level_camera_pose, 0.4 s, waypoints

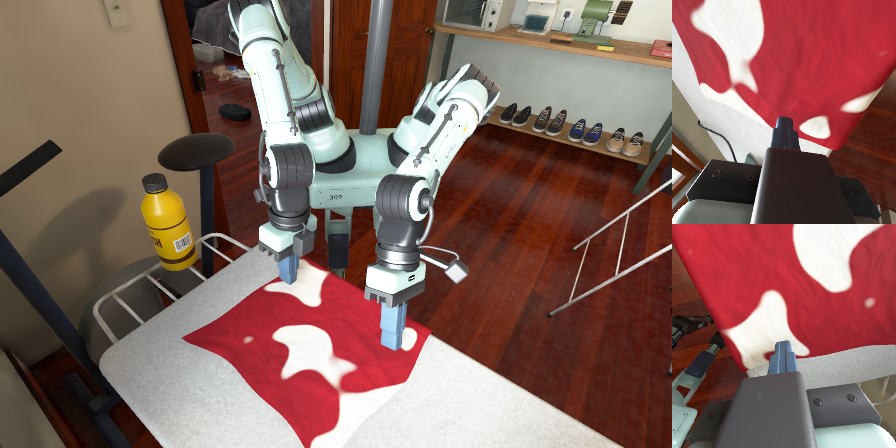R -76 494 465, -6 100 -7, -63 -9 -77, 0. L 102 489 328, -2 89 -46, 68 35 65, 0. Camera 1400, 2 62 78, 100 -3 0
R481623366494600493437491423000 L525622332498589454568535565000

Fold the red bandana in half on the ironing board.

R478625361493600493437490423000 L522624327499590455567533566000
